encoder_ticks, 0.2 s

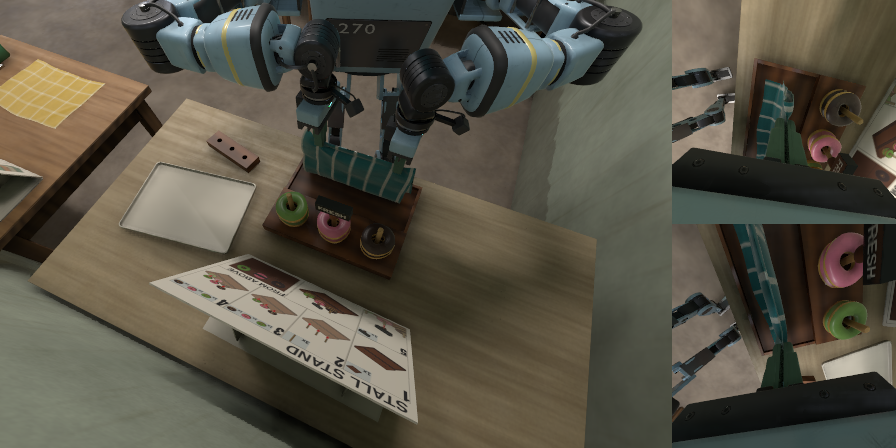R joints 118 37 -84 119 90 -96 14, 428 -130 966, 6 -2 -100, 93 -36 6, 2. L joints 124 21 -92 98 -87 88 -34, 496 46 967, 7 -2 -100, 93 -36 7, 2. Torso joints 404. Base. Camera 893 -80 1509, -42 -1 -91, -4 100 0
3388,2464,1092,3406,3076,957,2203,2,3454,2285,1004,3160,1057,3048,1660,2,404,0,0,2048

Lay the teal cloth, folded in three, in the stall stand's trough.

3381,2465,1082,3396,3050,962,2190,3,3445,2281,998,3150,1034,3031,1654,3,404,0,0,2048
